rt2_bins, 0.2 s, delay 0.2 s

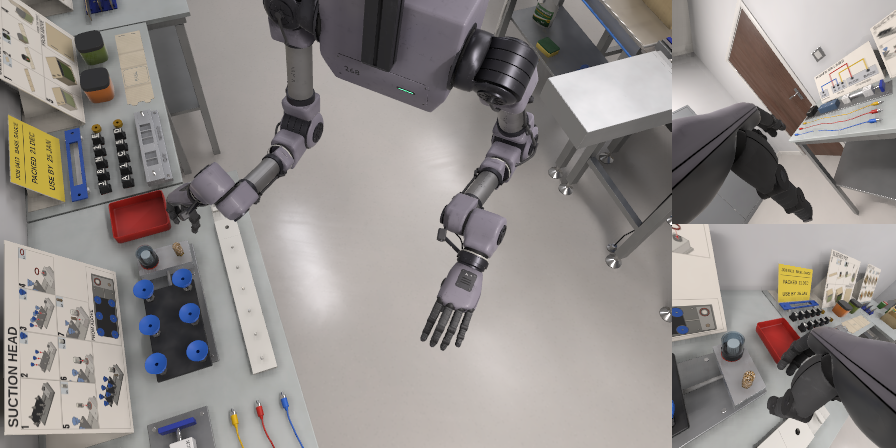R 413 -350 143, 21 4 -98, -17 -98 -8, 40, tips 15 19 124, 23 74 126, 5 74 125, -11 40 66, -27 37 59. L 399 301 221, 50 0 -87, -87 0 -50, 96, tips 15 12 123, 26 -105 124, 5 -106 125, -16 -106 122, -40 -102 103. Base. Camera 847 281 1306, -45 -22 -87, -46 89 1

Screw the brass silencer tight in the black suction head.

0 117 132 134 128 114 154 149 128 128 128 128 128 128 128 128 128 128 128 128 128 128 128 128 128 128 128 128 128 0 128 128 128 128 128 128 128 128 128 128 128 128 128 128 128 128 128 128
